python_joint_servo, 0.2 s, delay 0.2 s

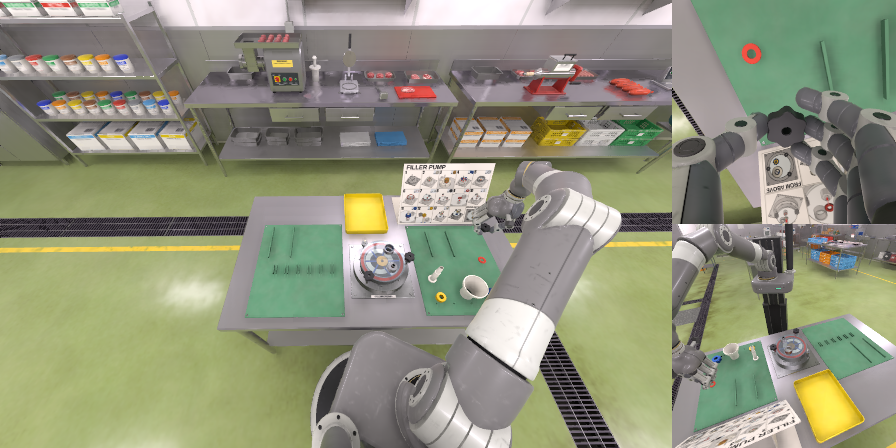R joints 15 61 7 57 -27 73 -123, 768 -153 161, 0 0 -100, -7 100 0, 32, tips 0 -27 175, 30 20 177, 0 28 179, -30 19 177. Torso joints 906. Base. Camera 8 187 911, 55 25 -80, 41 -91 0
arm.servo_j([0.269, 1.070, 0.119, 0.993, -0.473, 1.271, -2.153])
arm.gripper.move(0.032)
arm.move_thumb(0.000, -0.027, 0.175)
arm.move_index(0.030, 0.020, 0.177)
arm.move_middle(0.000, 0.028, 0.179)
arm.move_ring(-0.030, 0.019, 0.177)
torso.move(0.906)
base.move(0.000, 0.000, 0.000)

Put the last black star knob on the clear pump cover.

arm.servo_j([0.237, 0.930, 0.188, 1.259, -0.492, 1.143, -2.254])
arm.gripper.move(0.017)
arm.move_thumb(0.000, -0.020, 0.174)
arm.move_middle(0.000, 0.017, 0.176)
arm.move_ring(-0.030, 0.020, 0.177)
